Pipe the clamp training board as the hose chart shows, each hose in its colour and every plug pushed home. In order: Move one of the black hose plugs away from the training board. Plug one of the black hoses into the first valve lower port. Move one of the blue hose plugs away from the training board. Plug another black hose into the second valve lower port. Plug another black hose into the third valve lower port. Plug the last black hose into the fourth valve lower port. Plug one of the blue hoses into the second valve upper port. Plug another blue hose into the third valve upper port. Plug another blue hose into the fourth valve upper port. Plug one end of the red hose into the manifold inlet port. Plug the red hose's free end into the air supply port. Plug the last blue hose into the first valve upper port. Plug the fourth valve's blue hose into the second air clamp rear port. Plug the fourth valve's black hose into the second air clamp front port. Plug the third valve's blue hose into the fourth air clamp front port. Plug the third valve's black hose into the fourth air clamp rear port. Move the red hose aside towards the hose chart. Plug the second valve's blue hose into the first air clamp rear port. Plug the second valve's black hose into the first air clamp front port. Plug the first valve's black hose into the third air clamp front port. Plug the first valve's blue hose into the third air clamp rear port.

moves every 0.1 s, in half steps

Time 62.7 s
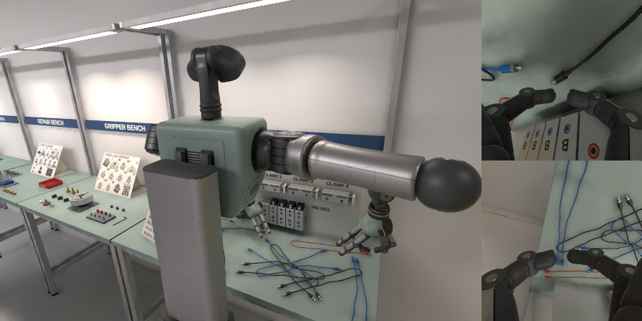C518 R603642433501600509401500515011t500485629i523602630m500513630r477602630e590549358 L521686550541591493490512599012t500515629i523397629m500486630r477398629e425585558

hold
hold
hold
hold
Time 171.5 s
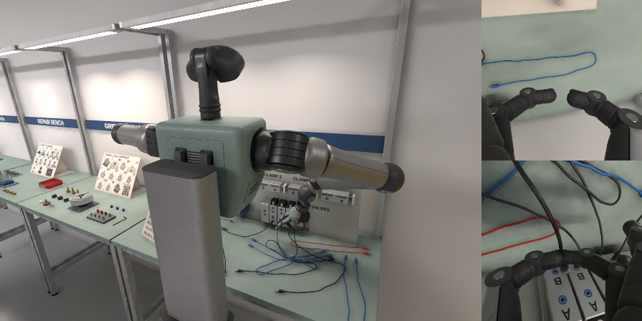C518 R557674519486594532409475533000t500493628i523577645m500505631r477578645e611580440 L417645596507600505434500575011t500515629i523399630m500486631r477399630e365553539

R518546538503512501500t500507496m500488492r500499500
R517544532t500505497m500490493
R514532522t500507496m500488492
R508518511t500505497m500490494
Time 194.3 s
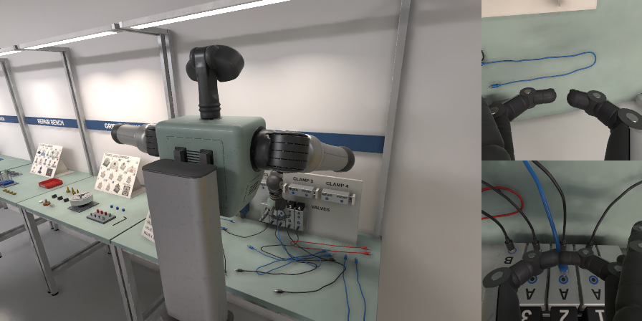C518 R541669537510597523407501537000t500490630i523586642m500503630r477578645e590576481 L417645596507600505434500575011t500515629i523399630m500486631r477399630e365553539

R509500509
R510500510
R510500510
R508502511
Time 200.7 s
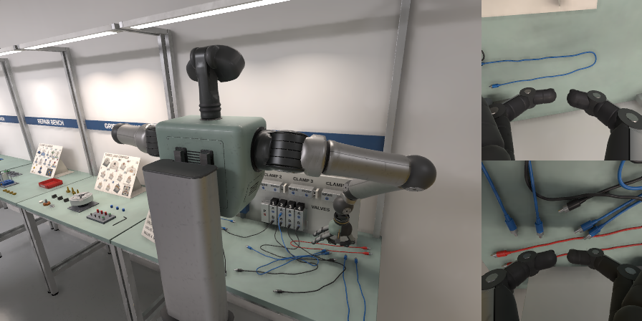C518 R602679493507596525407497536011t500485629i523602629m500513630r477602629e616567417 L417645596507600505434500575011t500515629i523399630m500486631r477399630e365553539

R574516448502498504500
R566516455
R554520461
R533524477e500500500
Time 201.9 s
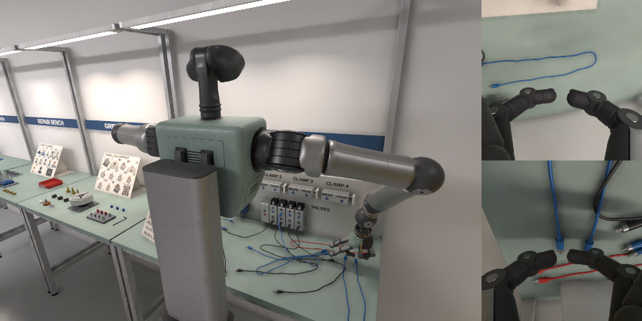C518 R616687483504596526405495532011t500485629i523602629m500513630r477602629e615566409 L417645596507600505434500575011t500515629i523399630m500486631r477399630e365553540

R497516495500480500500
R496520493500478500500
R494524494500480500500
R495528496500484500500
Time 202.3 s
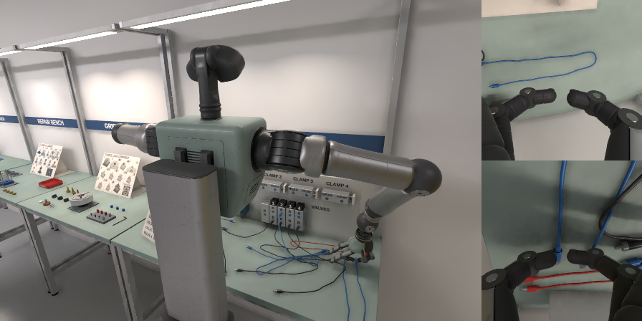C518 R615692483500597526402495517011t500485629i523602629m500513630r477602629e615568411 L417645596507600505434500575011t500515629i523399630m500486631r477399630e365553540

R498524496501490502500
R499516498
R499514498
R499512498
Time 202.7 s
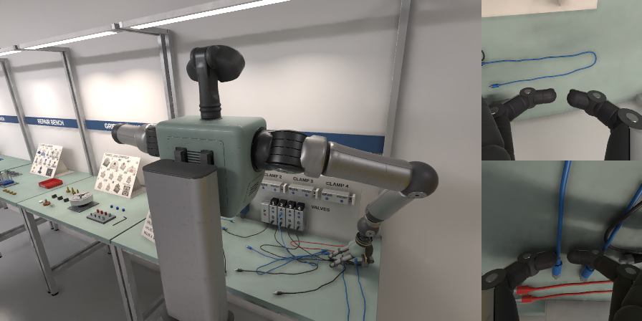C518 R615696482499596526401495514010t500486628i523602629m500513630r477602629e615570413 L417645596507600505434500575011t500515629i523399630m500486631r477399630e365553540

Rt500499501
hold
Rt500501502m500497501
Rt500503502m500496501
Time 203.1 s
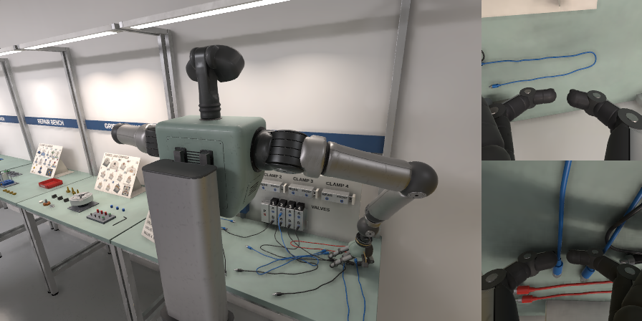C518 R615696482499596526401495514009t500486627i523602629m500513630r477602629e615571413 L417645596507600505434500575011t500515629i523399630m500486631r477399630e365553540

Rm500495500
Rt500503501m500495500
Rt500503501m500495500
Rm500495500
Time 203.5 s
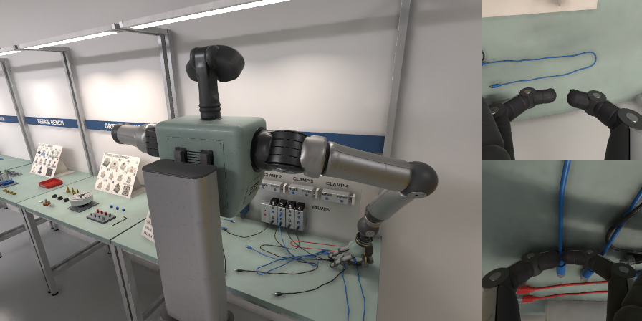C518 R616696483499596526401495514001t500489628i523602629m500508630r477602629e615571413 L417645596507600505434500575011t500515629i523399630m500486631r477399630e365553540

Rt500503501m500495500
Rt500503501m500495500
R498506496t500501500m500496498
Rt500506496i500497503m500489493r500497503
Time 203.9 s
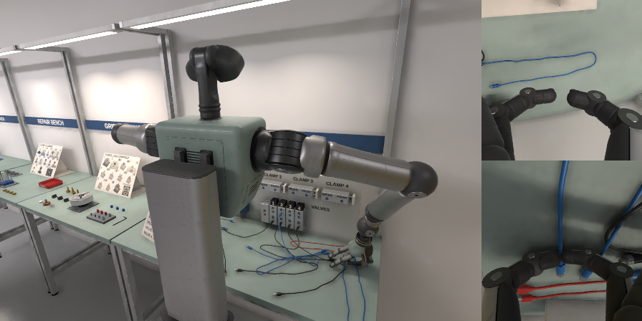C518 R615696483499596526401495514000t500490628i523602629m500506631r477602629e615570413 L417645596507600505434500575011t500515629i523399630m500486631r477399630e365553540

Rt500510493i500494505m500482487r500495504
Rt500511493i500494505m500481486r500494505
Ri500494505m500482487r500494505
Ri500494505r500494505
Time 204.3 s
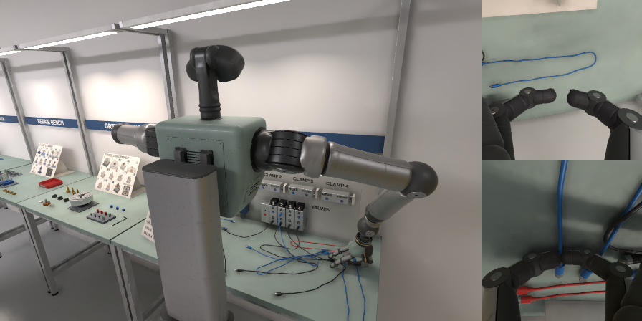C518 R615696483498596527401494514000t500491627i523599632m500505630r477599632e615571413 L417645596507600505434500575011t500515629i523399630m500486631r477399630e365553540

Ri500494505r500494505
Ri500494505r500494505
Ri500494505r500494505
hold
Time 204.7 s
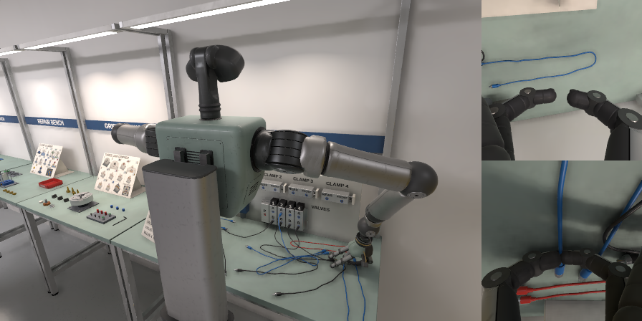C518 R615696483497596527401493514000t500491628i523598633m500505630r477598633e615571413 L417645596507600505434500575011t500515629i523399630m500486631r477399630e365553540

R503498496i500492506r500494505
R503484496i500491506m500482487r500493505
R498468501i500492506r500492506
R488456507t500511493i500494504r500494504
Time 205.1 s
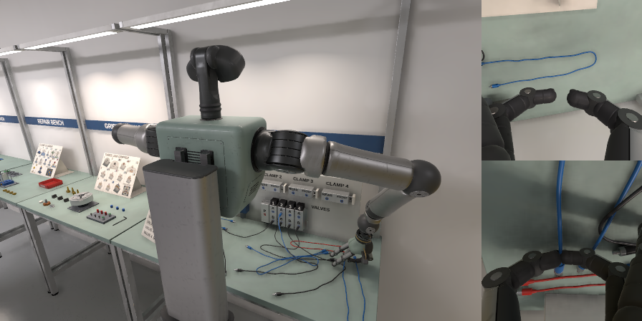C518 R614691483498596526401494514000t500491628i523590639m500505630r477591638e615569411 L417645596507600505434500575011t500515629i523399630m500486631r477399630e365553540

R469448519499502498500t500508496i500494503m500487492r500494504
R451444536t500505498i500497502m500491495r500496502
R435446549497502499500i500497501m500490494r500497502e506490533
R429454550i500497502m500490494r500498501e505498543
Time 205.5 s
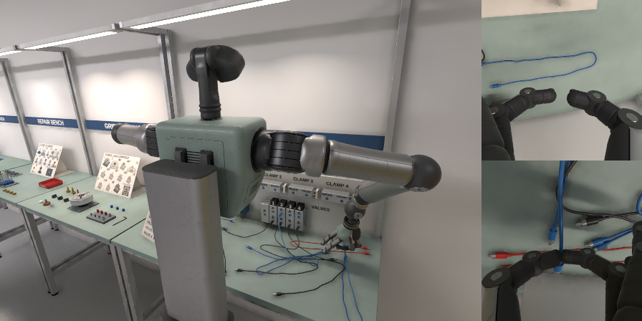C518 R603680491499597525401495516000t500490629i523585642m500505631r477586641e616566413 L417645596507600505434500575011t500515629i523399630m500486631r477399630e365553539

R427458551498504501500t500507496i500498501m500488492r500497502e503502551
R425462550498504501500t500506497i500497501m500490494r500498501e502504558
R427464551498506501500i500499500e501502565
R425464550498508501500i500498501
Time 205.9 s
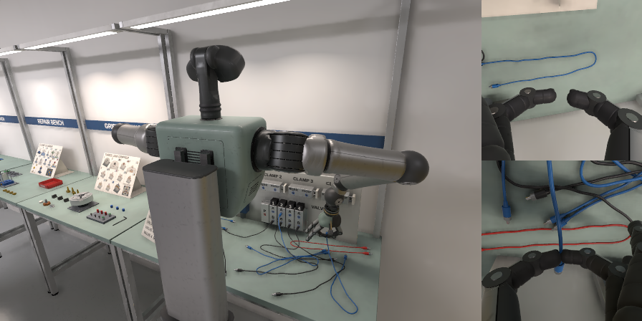C518 R587672503499597524402494520000t500490629i523582643m500505631r477584643e616566425 L417645596507600505434500575011t500515629i523399630m500486631r477399630e365553540

R423468551498508501500i500497501r500499500
R423472551500512500500
R421476552500514500500r500498501
R419482551499514498500i500498501r500497501
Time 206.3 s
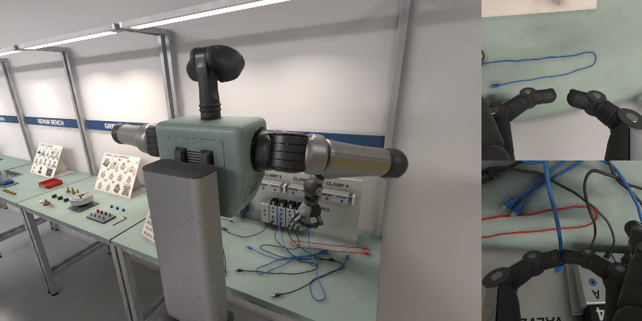C518 R570666515501597523404495529000t500490629i523579645m500506631r477582643e614569443 L417645596507600505434500575011t500515629i523399630m500486631r477399630e365553539

R420488550500512496500e463512604
R418494549502510495500r500497501e452510608
R427502546502508492500r500497501
R441508541502508492500
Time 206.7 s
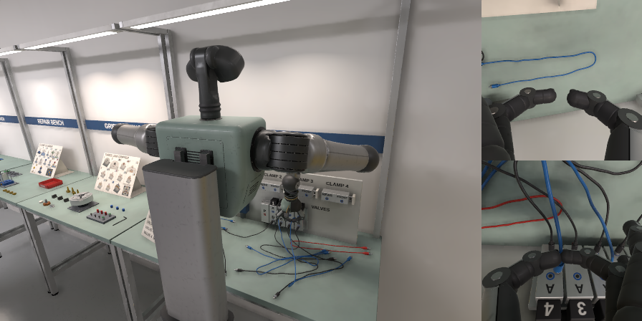C518 R555666525507597524406498535000t500490629i523577645m500506631r477579645e604572465 L417645596507600505434500575011t500515629i523399630m500486631r477399630e365553539

R462512534
R491518525
R505516513
hold
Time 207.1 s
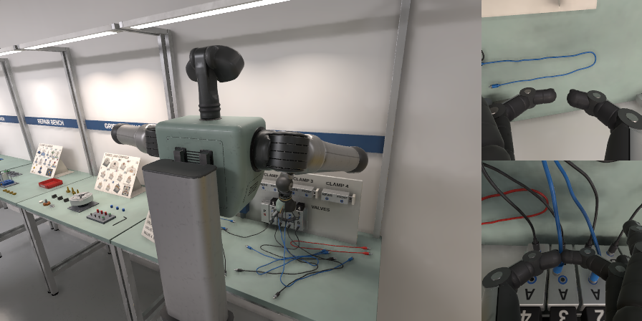C518 R550670531509597524407500537000t500490629i523577645m500506631r477578645e598575472 L417645596507600505434500575011t500515629i523399630m500486631r477399630e365553539

hold
hold
hold
R498498505
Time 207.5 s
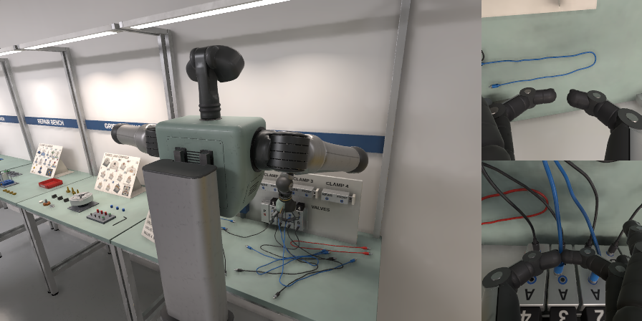C518 R550669531509597524407500537000t500490629i523577645m500506631r477578645e598575472 L417645596507600505434500575011t500515629i523399630m500486631r477399630e365553539

R500498512
R498498513
R498498513
R501500511
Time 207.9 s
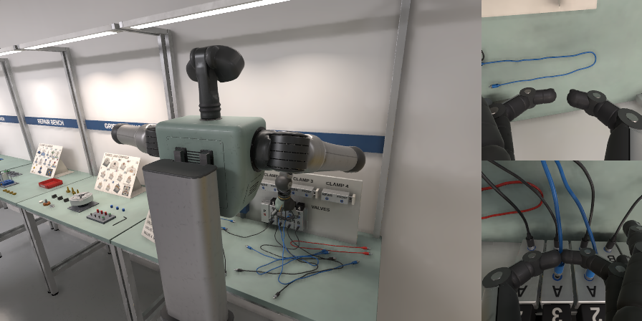C518 R550669535509597524407500537000t500490629i523577645m500506631r477578645e597575474 L417645596507600505434500575011t500515629i523399630m500486631r477399630e365553539

R505504509
R508504511
R511500512m500489493
R510498510502502499500t500508495m500487491
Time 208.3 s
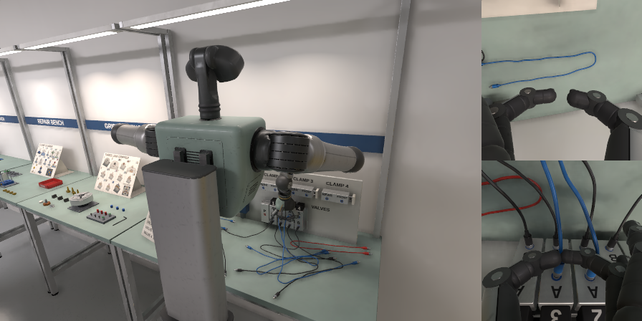C518 R551670537509597524407500537000t500490629i523577645m500506631r477578645e596575475 L416645596507600505434500575011t500515629i523399630m500486631r477399630e365553539

Rt500509495m500485490
Rt500510494m500483489
R506496506t500511493m500482487
Rt500512492m500480485
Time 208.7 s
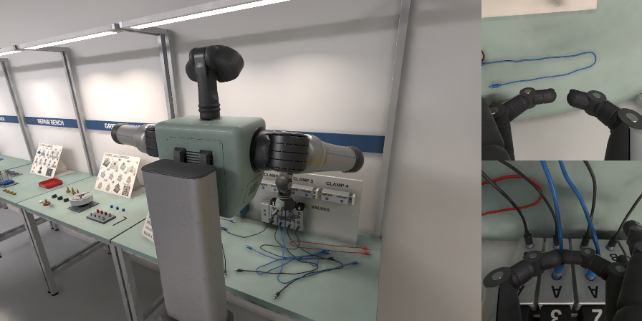C518 R551670537510597524407500537000t500491629i523577645m500505631r477578645e596575475 L417645596507600505434500575011t500515629i523399630m500486631r477399630e365553540

hold
R504496500
R503496496
R501496493
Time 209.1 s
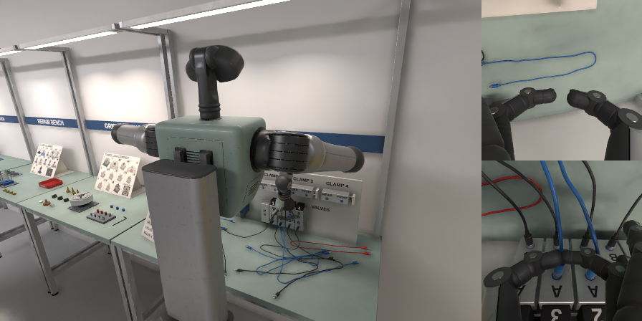C518 R550670536510597524407500537000t500491629i523577645m500505631r477578645e596575475 L417645596507600505434500575011t500515629i523399630m500486631r477399630e365553540

R498496492
R496496489
R495496487m500481486
R495496487t500507495i500498500m500486491r500498501
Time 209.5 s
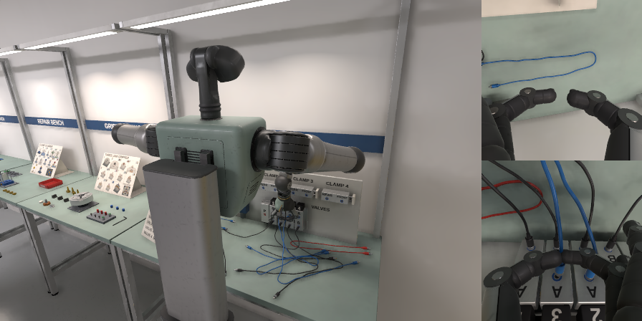C518 R550670535510597524407500537000t500491629i523577645m500505631r477578645e596575474 L417645596507600505434500575011t500515629i523399630m500486631r477399630e365553539

Rt500506496m500489493
Rt500505497i500499500m500489494r500499501
Ri500501500
Ri500502500r500501500
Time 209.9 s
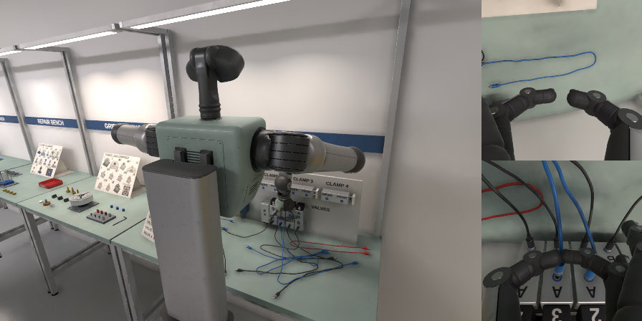C518 R549670534510597524407500538000t500491629i523576645m500506632r477577646e596575474 L417645596507600505434500575011t500515629i523399630m500486631r477399630e365553539

Rm500489493
Rt500506496
R504498498
R505500502
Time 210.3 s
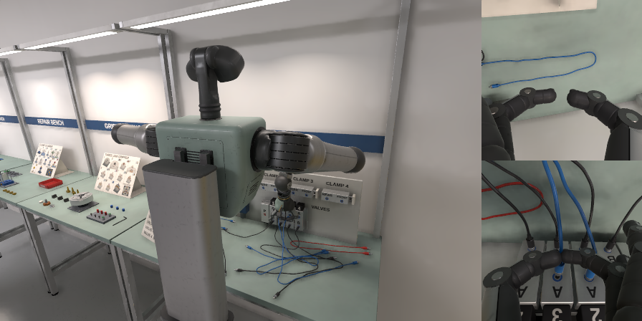C518 R550670535510597524407500537000t500491629i523577646m500506632r477577646e596575474 L417645596507600505434500575011t500515629i523399630m500486631r477399630e365553539

R507504505
R507504510
R508500511
R507498510t500507496m500488492
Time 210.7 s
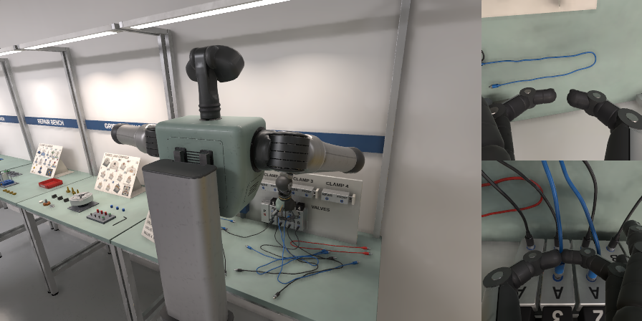C518 R551670536510597524407500537000t500491629i523577646m500506632r477577646e596575474 L417645596507600505434500575011t500515629i523399630m500486631r477399630e365553539

R507496508t500508495m500486491r500500499
Rt500509494m500484489
Rt500510493m500483488
Rt500512492m500481486r500501500
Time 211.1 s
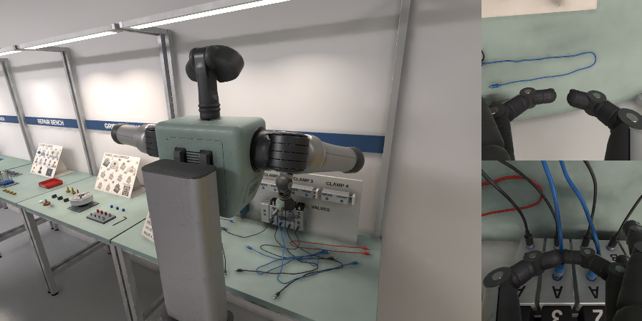C518 R551670537510597524407500537000t500491629i523577646m500505631r477577645e596575474 L417645596507600505434500575011t500515629i523399630m500486631r477399630e365553540

Rm500480485
R509494504t500512492
R509490504
R510490506
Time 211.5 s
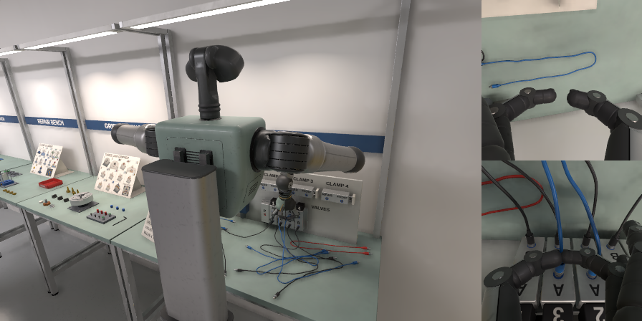C518 R551670537510597524407500537000t500492629i523577646m500505631r477578645e596575474 L417645596507600505434500575011t500515629i523399630m500486631r477399630e365553540

R512492509
R515494515
R516496521
R516496525
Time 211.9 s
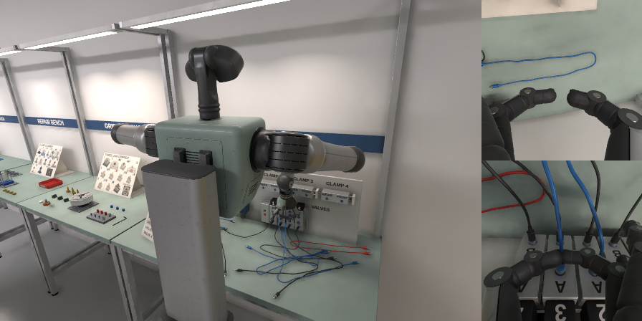C518 R553669538510597524407500537000t500492629i523577646m500505631r477578645e596575474 L416645595507600506434500575011t500515629i523399630m500486631r477399630e365553540

R517496527e495488512
R515496524e496490509
R516494525
hold
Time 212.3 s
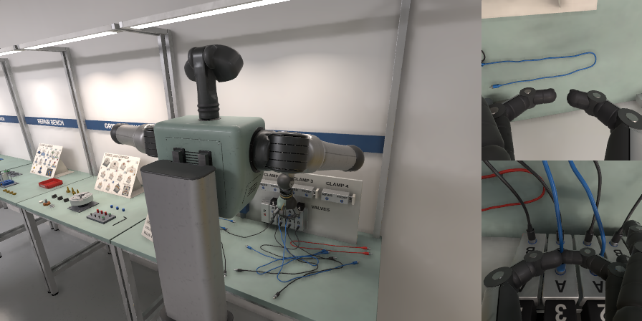C518 R553670538509597523407500537000t500492628i523577646m500505631r477578645e596574475 L416645595507600506434500575011t500515629i523399630m500486631r477399630e366553540

hold
R507494508
R499494494i500501499
R500496491t500507495i500507496m500486490r500506497
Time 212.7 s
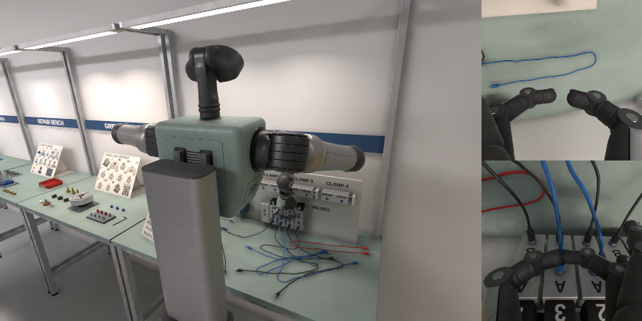C518 R552669537510597524407500537000t500491629i523578645m500505631r477578645e596574474 L417645596507600505434500575011t500515629i523399630m500486631r477399630e366553540

R503496496500500500500t500500498i500516490m500498496r500516491
Rt500494499i500518489m500507499r500519489
Rt500493500i500518488m500508499r500516489
R502496499t500493501i500512491m500508500r500511491
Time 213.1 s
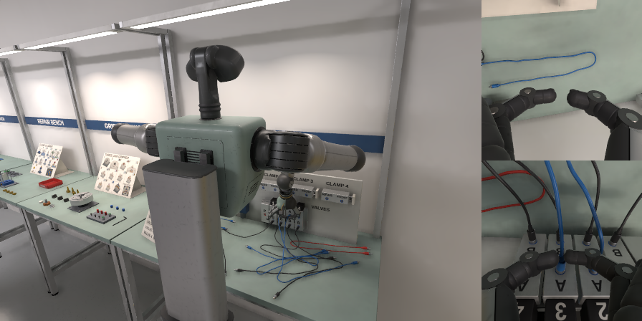C518 R552669537510597524407500537007t500486628i523598633m500512630r477597634e597574474 L417645596507600505434500575011t500515629i523399630m500486631r477399630e365553539

Rt500497501m500504501r500505496
hold
R500496496m500499500
R498486492m500499500r500504496
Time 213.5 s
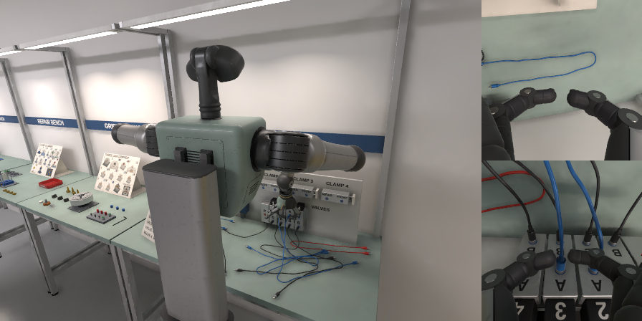C518 R552669537510597524407500537012t500484629i523602629m500514631r477600632e597574474 L417645596507600505434500575011t500515629i523399630m500486631r477399630e365553539

R499476485r500503497
R506468474500504500500r500503497
R519468460498510501500r500503498
R538476445497518499500e529470473
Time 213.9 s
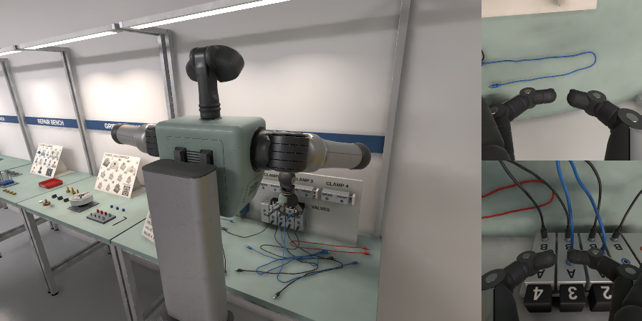C518 R555662530511597523409500542011t500484629i523602629m500514631r477601631e600571471 L417645596507600505434500575011t500515629i523399630m500486631r477399630e365553539

R557488433496526500500e535462463
R566498428496530500500e537476450
R566506428496530500500e533492443
R561512428496530497500
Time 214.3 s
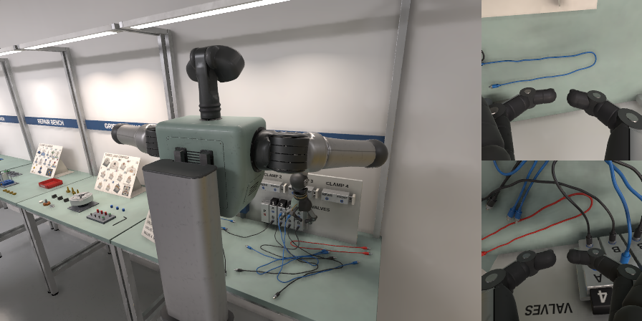C518 R569662515516597517421502561011t500484629i523602629m500513631r477602629e608566460 L417645596507600505434500575011t500515629i523399630m500486631r477399630e365553539

R557516428497530495500
R555522429497530495500
R553528430496532493500
R553530435496532493500
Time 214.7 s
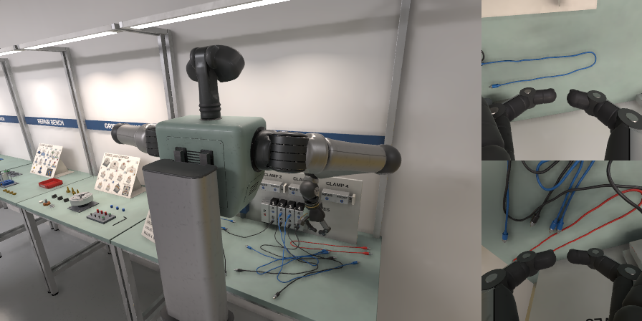C518 R581668500523597510438507578011t500484629i523602629m500513631r477602629e612568449 L417645596507600505434500575011t500515629i523399630m500486631r477399630e365553539

R553530439494532494500
R558528448495532496500e508502468
R561528453495532496500e507502471
R562528459496534497500e505504472
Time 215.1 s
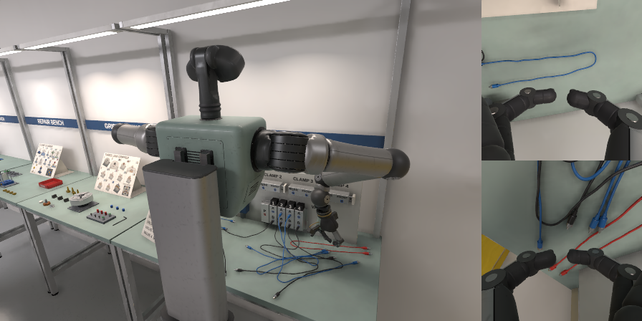C518 R594675489528596500460512591011t500484629i523602629m500513631r477602629e614569441 L417645596507600505434500575011t500515629i523399630m500486631r477399630e365553539

R563530461496534497500e505504475
R555528468496528497500
R545530473497524499500
R528530485499516498500
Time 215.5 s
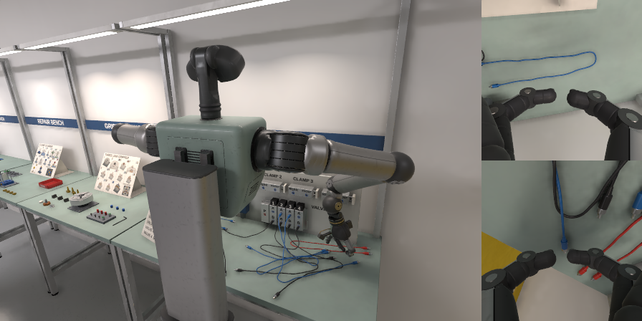C518 R605681482528596492480514597011t500484629i523602629m500513631r477602629e615570436 L417645596507600505434500575011t500515629i523399630m500486631r477399630e365553539

R512530493
R503518496
hold
hold
hold
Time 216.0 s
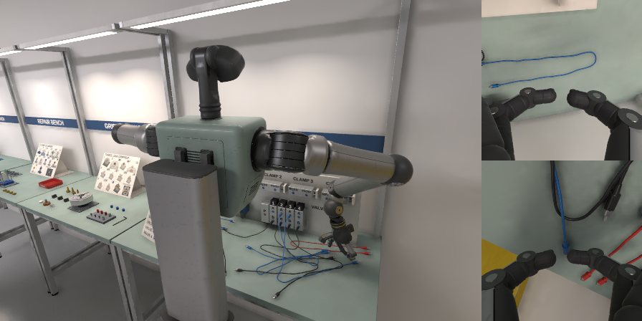C518 R606685482528596492481514597011t500484629i523602629m500513631r477602629e614572436 L417645596507600505434500575011t500515629i523399630m500486631r477399630e365553539

R502508499
R501520502
R501526502
R501528502
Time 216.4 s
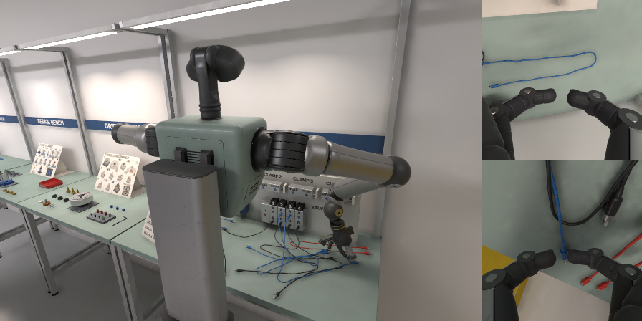C518 R606688483528596492481514597011t500484629i523602629m500513631r477602629e613574438 L417645596507600505434500575011t500515629i523399630m500486631r477399630e365553539

R500522500
R497514499
R495506503
R491504509
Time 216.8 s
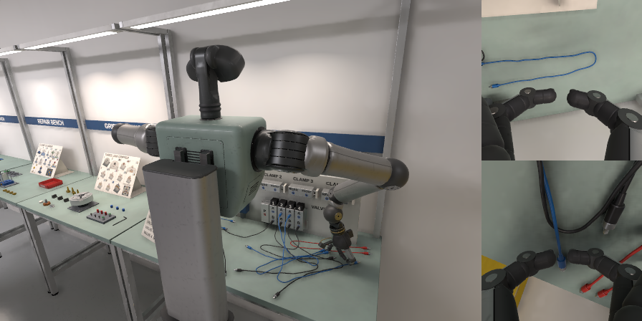C518 R606692483528596492481514597011t500484629i523603628m500513631r477602629e613576438 L417645596507600505434500575011t500515629i523399630m500486631r477399630e365553539

R487502518
R486502524i500499502
R488502520
R490498515e493500529
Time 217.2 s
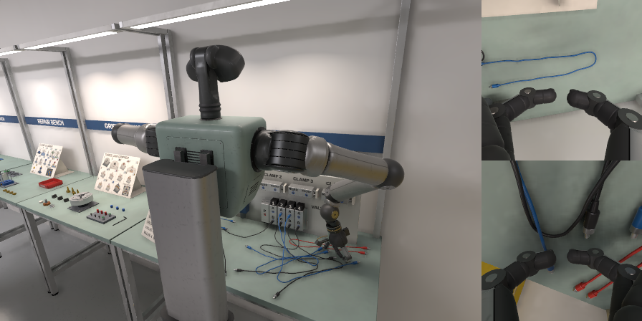C518 R604692488528596493481513597011t500484629i523604628m500513631r477602629e611577442 L417645596507600505434500575011t500515629i523399630m500486631r477399630e365553540

R495486507
R496474505i500498502
R480468518505490502500
R462470534511482503500i500500499
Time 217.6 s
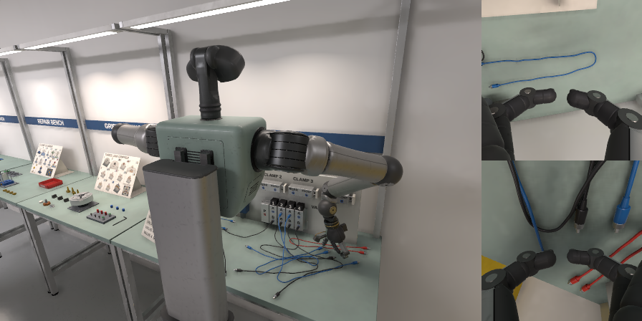C518 R601687491528596495478512597011t500484629i523602630m500513631r477602629e612575444 L417645596507600505434500575011t500515629i523399630m500486631r477399630e365553539

R454482541513478502500
R451494545514476504500i500501499
R451500547513476507500
R451500545513476507500i500503498e494502515
